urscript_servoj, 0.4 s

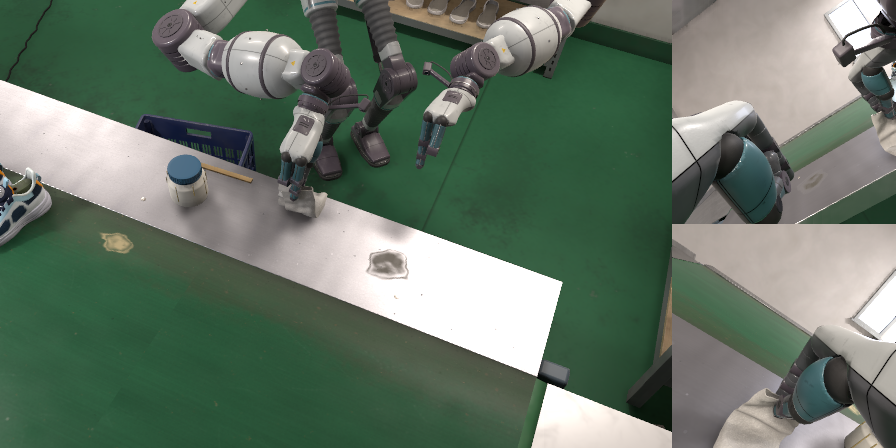R joints 78 58 -36 109 14 -94 71, 804 -496 884, 24 -25 -94, 65 -68 35, 0, tips 21 47 155, 25 66 155, 9 56 79. L joints 109 22 -80 95 22 -30 56, 856 -226 927, 44 -47 -76, -53 55 -65, 0, tips 30 -54 100, 26 -59 153, 8 -54 93. Torso joints 301. Camera 1678 -797 1997, -55 25 -80, 37 93 4
servoj([1.3603, 1.0053, -0.6244, 1.9067, 0.2417, -1.6472, 1.2452]) # right
rq_move(255) # right
set_thumb([0.021, 0.047, 0.155]) # right
set_index([0.025, 0.066, 0.155]) # right
set_middle([0.009, 0.056, 0.079]) # right
servoj([1.9107, 0.3914, -1.3953, 1.6646, 0.3854, -0.5309, 0.9757]) # left
rq_move(255) # left
set_thumb([0.030, -0.054, 0.100]) # left
set_index([0.026, -0.059, 0.153]) # left
set_middle([0.008, -0.054, 0.093]) # left
set_torso([0.301])

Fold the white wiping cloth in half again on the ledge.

servoj([1.3622, 1.0057, -0.6225, 1.9088, 0.2424, -1.6500, 1.2434]) # right
rq_move(254) # right
set_thumb([0.023, 0.067, 0.148]) # right
set_index([0.027, 0.051, 0.150]) # right
set_thumb([0.030, -0.055, 0.100]) # left
set_index([0.026, -0.060, 0.153]) # left
set_middle([0.009, -0.055, 0.093]) # left
